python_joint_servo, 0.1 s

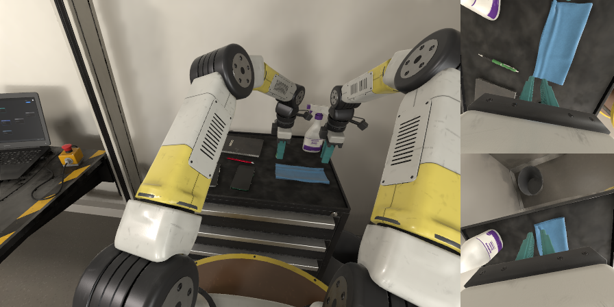R joints 18 44 17 80 -26 51 -81, 726 -251 74, 14 0 -99, -99 1 -14, 18. L joints -14 54 15 68 -28 58 -54, 730 -77 74, 14 0 -99, -99 2 -14, 18. Camera -46 12 572, 83 12 -55, 15 -99 0
right.servo_j([0.315, 0.770, 0.303, 1.390, -0.462, 0.886, -1.406])
right.gripper.move(0.018)
left.servo_j([-0.243, 0.951, 0.261, 1.183, -0.494, 1.005, -0.945])
left.gripper.move(0.018)

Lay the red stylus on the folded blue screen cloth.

right.servo_j([0.318, 0.765, 0.305, 1.391, -0.459, 0.896, -1.411])
left.servo_j([-0.235, 0.951, 0.264, 1.180, -0.492, 1.012, -0.958])
